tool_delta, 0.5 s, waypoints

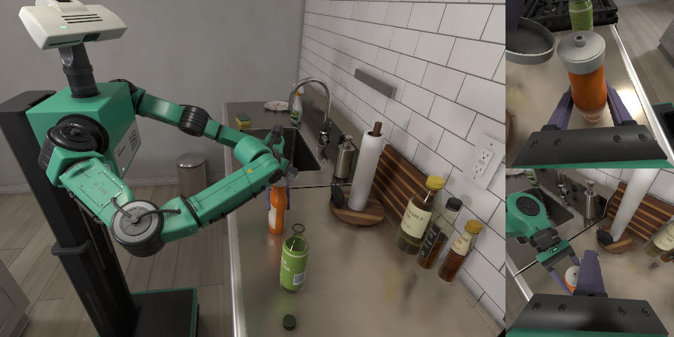R 123 445 718, 54 58 61, 75 0 -67, 0. L 86 574 705, 5 58 -81, -100 0 -6, 50. Camera 1563, 0 52 85, 100 -1 0

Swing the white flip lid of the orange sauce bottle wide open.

R519500424500500500539 L500498495500500500530
